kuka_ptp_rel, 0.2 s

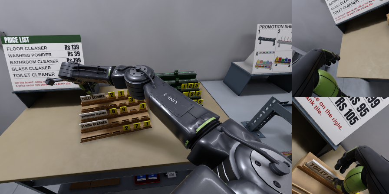R joints 93 4 -99 44 58 -75 64, 702 -109 158, 0 -17 -98, 93 -36 6, 17, tips 15 31 125, 24 63 125, 6 63 125, -10 40 66, -22 39 59. L joints 97 63 -60 115 79 -98 48, 450 277 335, 0 0 -100, -100 0 0, 96, tips 15 12 123, 21 -106 124, 4 -106 125, -13 -107 122, -28 -104 102. Torso joints 410. Base. Head -36 40. Camera 93 -48 569, 62 -45 -64, -59 -81 0

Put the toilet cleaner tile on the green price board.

R: PTP_REL {A1 -1.17, A2 -0.45, A3 -0.29, A4 -0.67, A5 -0.69, A6 0.50, A7 0.18}
R: GRIP(16.9)
